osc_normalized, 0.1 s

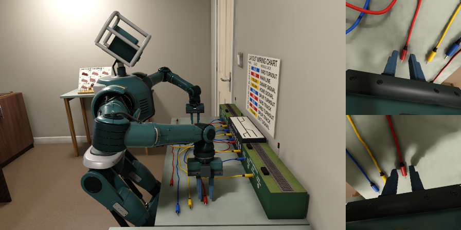R 372 -396 24, 0 -18 -98, 100 0 0, 26. L 368 335 25, 0 17 -99, -100 0 0, 25. Base. Camera 324 -1049 508, -6 95 -30, 100 5 -5

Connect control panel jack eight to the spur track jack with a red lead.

[0.001, -0.002, -0.009, 0.000, 0.000, 0.000, 0.53, 0.000, 0.001, -0.009, 0.000, 0.000, 0.000, 0.54, 0.000, 0.000, 0.000]
